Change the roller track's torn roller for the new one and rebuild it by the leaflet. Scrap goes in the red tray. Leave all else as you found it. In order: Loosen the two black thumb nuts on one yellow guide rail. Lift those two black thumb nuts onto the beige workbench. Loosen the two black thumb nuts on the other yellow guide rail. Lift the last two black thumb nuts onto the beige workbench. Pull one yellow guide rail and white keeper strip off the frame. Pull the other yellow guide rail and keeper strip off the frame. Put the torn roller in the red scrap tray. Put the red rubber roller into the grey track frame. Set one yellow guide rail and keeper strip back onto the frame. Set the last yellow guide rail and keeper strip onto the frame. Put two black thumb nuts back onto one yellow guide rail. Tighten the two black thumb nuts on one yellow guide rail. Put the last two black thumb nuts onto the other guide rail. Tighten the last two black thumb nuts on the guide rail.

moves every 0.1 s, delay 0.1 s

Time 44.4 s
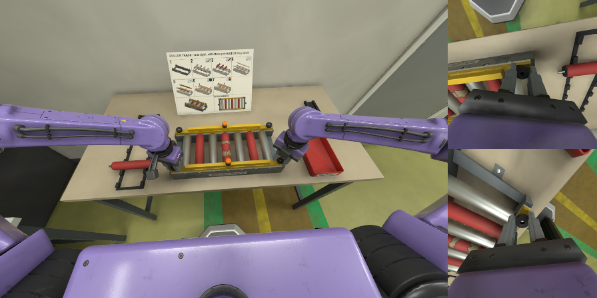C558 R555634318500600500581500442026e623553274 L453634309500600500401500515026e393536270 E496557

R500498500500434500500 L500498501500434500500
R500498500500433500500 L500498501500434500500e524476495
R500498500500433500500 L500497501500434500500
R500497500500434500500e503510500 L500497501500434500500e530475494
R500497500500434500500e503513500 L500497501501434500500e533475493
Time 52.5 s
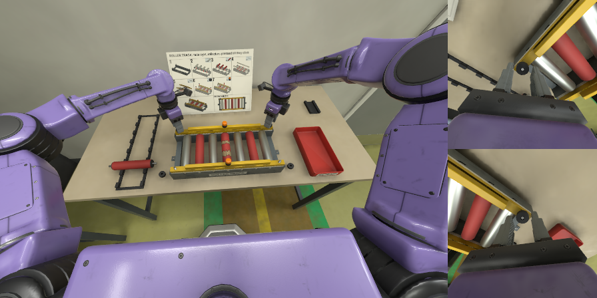C558 R551632364500600500563500578037e572531297 L449631356500600499557499418037e399565290 E496557

R501506500e494501502
hold
hold
hold
R500500500500500500462 L500500501500500500463
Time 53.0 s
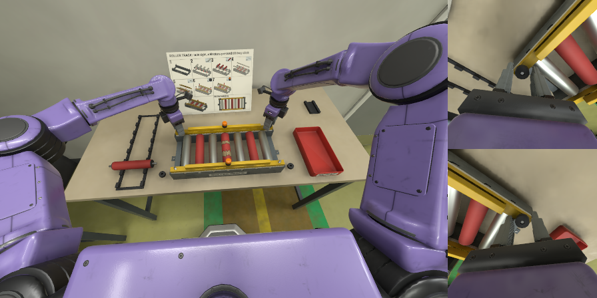C558 R551635365500600500564500577037e569532298 L449635356500600499558499418037e399566290 E496557

hold
hold
L500500500
R500500500500497500500 L500500500501496500500
R500500500500478500500e500500500 L500500500500478500500
R500500500500456500500 L500500500500456500500
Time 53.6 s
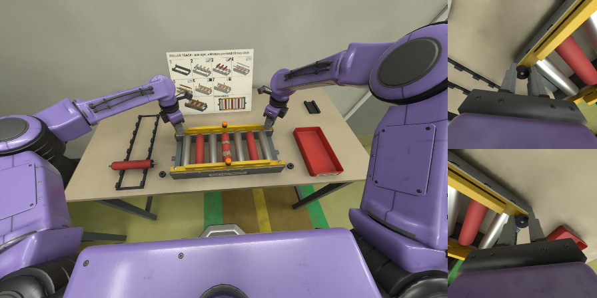C558 R551635364500600500564500577027e569532298 L449635356500600499558499419026e399566290 E496557

R500500500500440500500 L500500500500441501500e504488500
R500500500500435500500 L500500500500435501500
R500500500500434500500 L500500500500434501500
R499500500499434500500e527513502 L500500500500434500500e506485500
R499500500499434500500 L500500500500434500500
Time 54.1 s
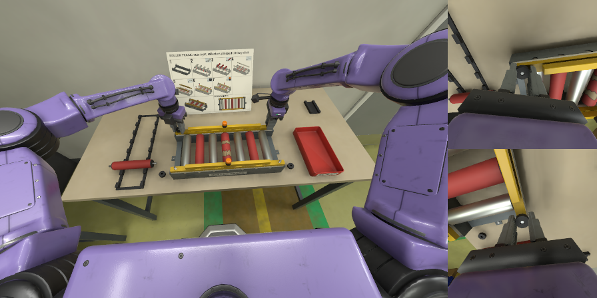C558 R551635365500600500487500599027e576534298 L449635356500600500599500486026e400560290 E496557

R499500500499434500500 L500500500500434500500
R499500499499434500500 L500500500500434500500e508484500
R500500499499434500500e523517501 L500500500500434500500
R500500499499434500500 L500500500499434500500
R500500499499434500500 L500500500499434500500
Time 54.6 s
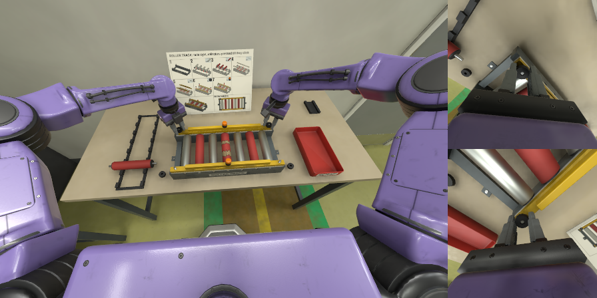C558 R551635365500600501409500542027e586540299 L449635356500600500564499576026e403554290 E496557

R500500499499434500500e517519502 L500500500499434500500e514483500
R500500499499434500500 L500500500500434500500
R500500499499434499500 L500500500500434500500
R500500499499434499500e513518501 L500500500499433500500e517483500
R500500499499434499500 L500500500499433500500
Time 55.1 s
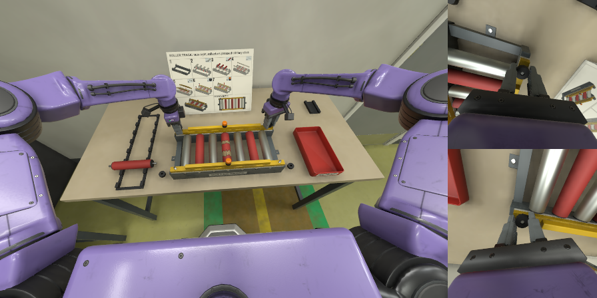C558 R551634365500600500416500446027e594547299 L449635356500600501470500595026e409545289 E496557

R500500500500434500500 L500500500499434500500
R500500500500434500500e510517500 L500500500500434500500e520485499
R500500500500434500500 L500500500500434500500
R500500500500434500500 L500500500500434500500
R500500500500434500500e508515500 L500500500500434500500e524487499
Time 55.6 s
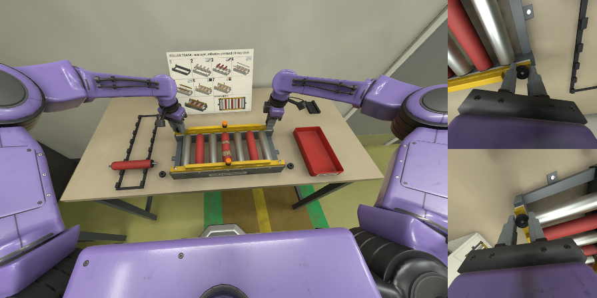C558 R551634365500600500501500400027e599555300 L449635356500600500403500525026e418538289 E496557

R500500500500434500500 L500500500500434500500
R500500500500434500500 L500500500500434500500
R500500500500434500500e505516501 L500500500500434500500
R500500500500434500500 L500500500500434501500
R499500500500434500500 L500500500500434501500e526494498
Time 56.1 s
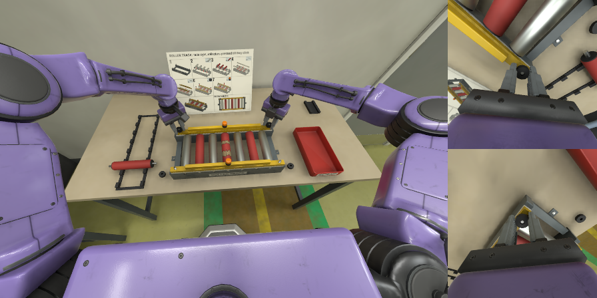C558 R551634365500600500585500447027e601561300 L449635356500600500427500431026e429533289 E496557

R499500500500434500500 L500500500500434501500
R499500500500434500500 L500500500500434500500
R499500500500434500500e503514500 L500500500500434500500
R499500500500434500500e504518499 L500500500500434500500
R499500500500437500500 L500500500500438500500
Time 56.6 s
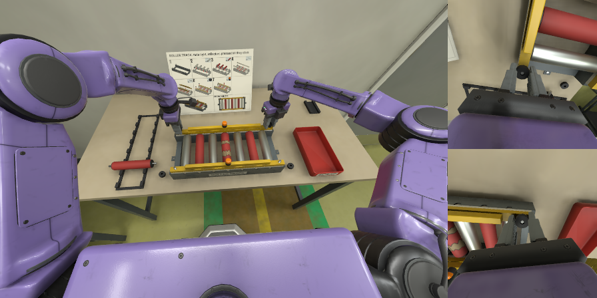C558 R551634364500600500590500543027e603566300 L449635356500600500520500402026e441531288 E496557

R499500500500456500500 L500500500500457500500
L500500500500478500500
R499500500500493500500
hold
hold
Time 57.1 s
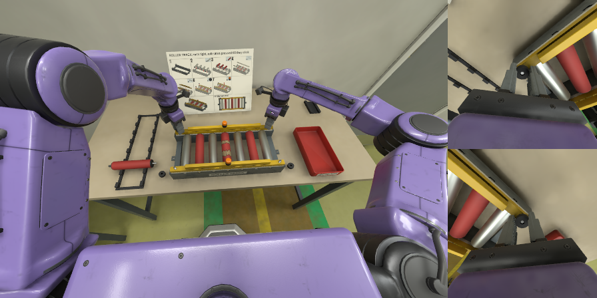C558 R551634365500600500551500586027e604570300 L449634356500600500571500429026e448530287 E496557

R500500500500501500510 L500500500500501500510
R500500500500501500508
hold
R500500500
R500500500500503500500 L500499500500503500500
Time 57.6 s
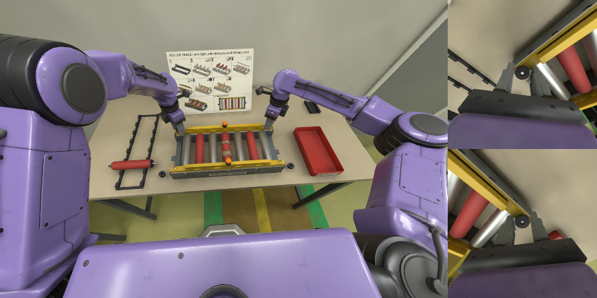C558 R551634364500600500551500586035e604570300 L449634356500600500570500429036e448530287 E496557

R500500500500522500500 L500499500500522500500
R500500500500543500500e499493500 L500500500500544500500
R499500500500559500500 L499500500500559500500
R499500499500565500500e498491500 L500500500500565500500e472501504
R500499499500566500500 L500500500500566500500
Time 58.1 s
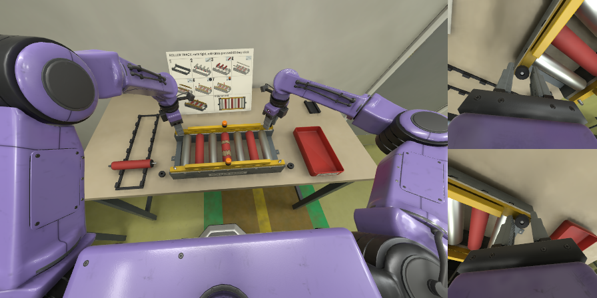C558 R551634365500600500581500558035e603568300 L449634356500600500535500406036e443530287 E496557

R500500500500566500500 L500500500500566500500
R500500500500566500500e497488500 L500500500500566500500
R500500500500566499500 L500500500500566500500
R500499500500566500500e497489500 L500500500500566500500
R500499500500566500500 L500500500500566500500e472510503
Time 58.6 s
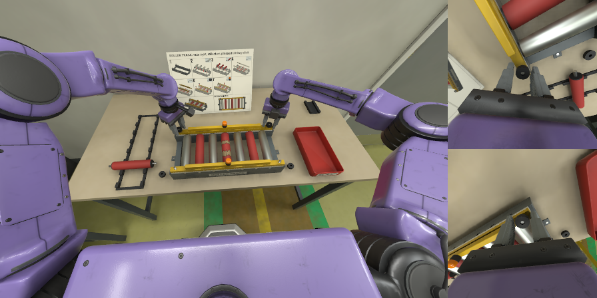C558 R551634364500600500593500462035e602563300 L449634356500600500440500420036e431532288 E496557

R500500500500566500500 L500500500500566500500
R500500500500566500500 L500500500500565500500
R500500500500566500500e493487500 L499500500500565500500e475515502
R500499500500566500500 L500500500500565500500
R500500499500567500500 L500500500500566500500
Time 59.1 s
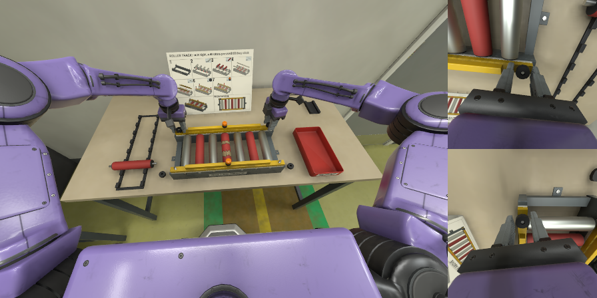C558 R551635365500600500518500402035e600557300 L449635356500600500400500508036e420537289 E496557

R500499500500566500500e492485500 L500500500500566500500e479517501
R500500500500566500500 L500500500500566500500
R500500500500566500500 L499500500500566500500
R500499500500566500500e489485500 L500500499500566500500e482518501
R501499500500566500500 L500500499501566500500
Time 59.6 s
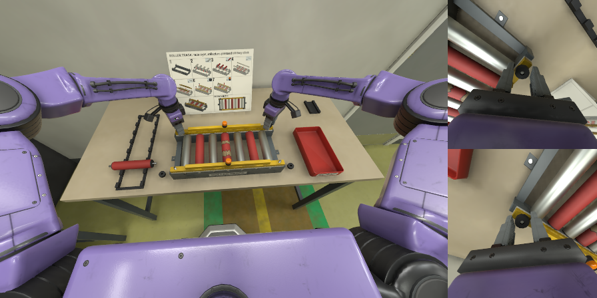C558 R551635365500600500426500433035e596550300 L449635356500600500454500589036e411544290 E496557

R500500500500566501500 L500500499501566500500
R500500500500566500500e485484499 L500500500500566500500e487518501
R500499500500566500500 L500500500500566500500
R500499500500566500500 L500500500500566500500
R500500500500566500500e482484499 L500500500500566500500e490517500
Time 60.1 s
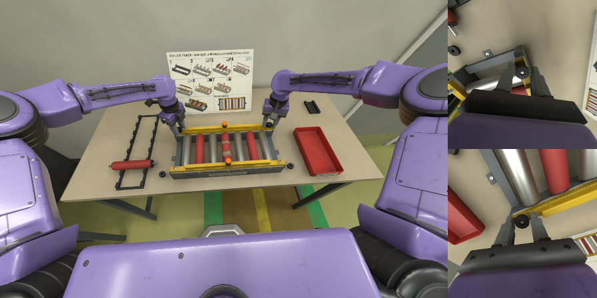C558 R551635365500600500404500527035e590543300 L449635356500600500551500586036e404553290 E496557

R500500499500566500500 L500500500500566500500
R500500499500566500500 L500500500500565500500
R500499500500566500500e478486498 L500500500500565500500e493517500
R500499500500566500500 L500500500500566500500
R500499500500566500500 L500500500500566499500
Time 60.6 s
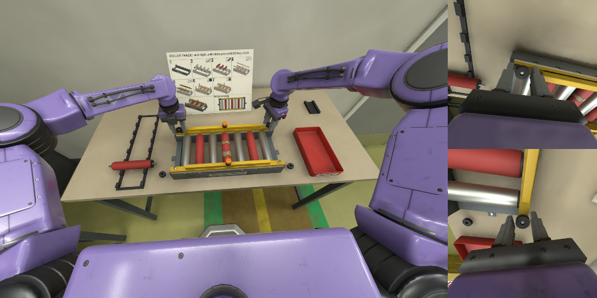C558 R551635364500600500471500596035e580536299 L449635356500600499600500504036e401560290 E496557

R500500500500566500500 L500500500500566499500
R500500500500562500500e464488498 L500500500500562500500e495515499
R500500500501543500500 L500500500500544500500
R500499501501522499500
L499500500500507500500
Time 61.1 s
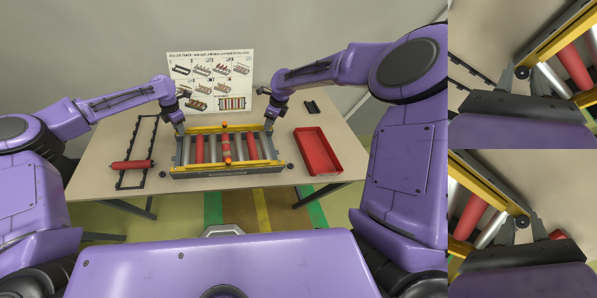C558 R551635365500600500560500580035e567531298 L449635356500600499562500422036e399566290 E496557

R501500500
hold
R500500499500499500465 L500500500500499500464
hold
hold
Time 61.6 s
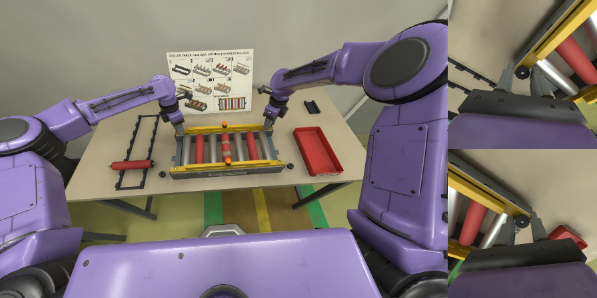C558 R551635364500600500564500576027e566531298 L449635356500600499558500418034e399567290 E496557

L500500500
R500500500500496500500 L500500500501497500500
R500500500500478500500 L500500500501478500500
R500500500500457500500 L500500500500456500500
R500500500500441500500 L500500500500441500500e504486500
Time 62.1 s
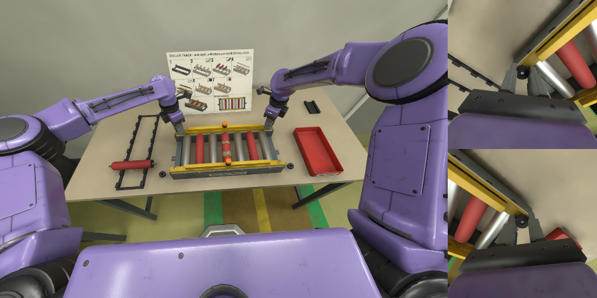C558 R551635365500600500553500585026e567531298 L449635356500600500569500427025e399566290 E496557

R500500500500435500500 L500500500500435500500
R499500500499434500500e528511502 L500500500500434500500e504487499
R500500500499434501500 L500500500500434500500
R500500500499434501500 L500500500500434500500
R500500500499434500500e526515501 L500500500500434500500e507485500
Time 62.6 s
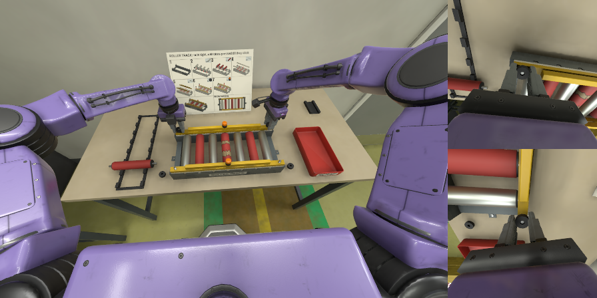C558 R551635365500600500459500591026e577535299 L449635356500600500599500517025e401560290 E496557

R500500500499434500500 L500500500500434500500
R500500500499434500500 L500500500500434500500
R500500500499434500500e521517501 L500500500500434500500e510484499
R500500500500434500500 L500500500500434500500
R500500500500434500500 L500500500500434500500
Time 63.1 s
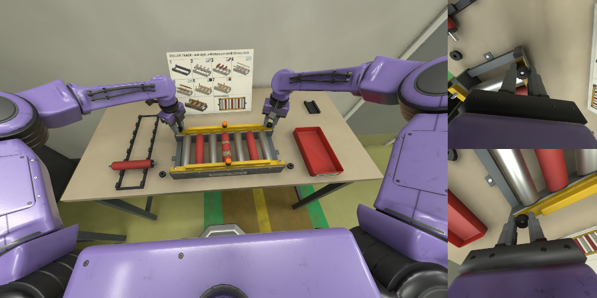C558 R551634365500600500400500504026e589543299 L449634356500600500529500596025e405551290 E496557

R500500500500434500500e517518501 L500500500500434500500e514483499
R500500500500434500500 L500500500500434500500
R500500500500434500500 L500500500500434500500
R500500500500434500500e513517500 L500500500500434500500e518483499
R500500500500434500500 L500500500500434500500
